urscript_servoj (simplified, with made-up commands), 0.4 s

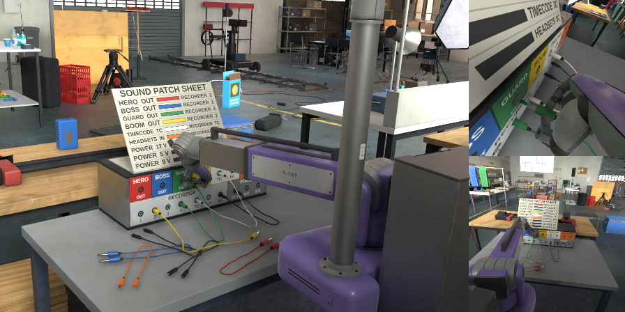R joints -16 87 166 -35 -74 112, 771 105 129, 35 15 -92, 16 -98 -10, 0, tips 18 36 105, 19 58 104, 7 33 70, -8 29 64, -17 31 57. Torso joints 654. Base. Camera -752 900 751, 81 -52 -28, -53 -85 4
servoj([-0.2851, 1.5191, 0.166, -0.6183, -1.2994, 1.9472])
rq_move(255)
set_thumb([0.018, 0.036, 0.105])
set_index([0.019, 0.058, 0.104])
set_middle([0.007, 0.033, 0.070])
set_ring([-0.008, 0.029, 0.064])
set_little([-0.017, 0.031, 0.057])
set_torso([0.654])
set_base([0.000, 0.000, 0.0000])

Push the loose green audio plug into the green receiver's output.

servoj([-0.2853, 1.5226, 0.170, -0.6125, -1.3174, 1.9451])
set_thumb([0.021, 0.056, 0.089])
set_index([0.022, 0.040, 0.092])
set_middle([0.007, 0.033, 0.071])
set_ring([-0.009, 0.029, 0.063])
set_little([-0.016, 0.031, 0.057])
set_base([0.000, 0.000, -0.0001])
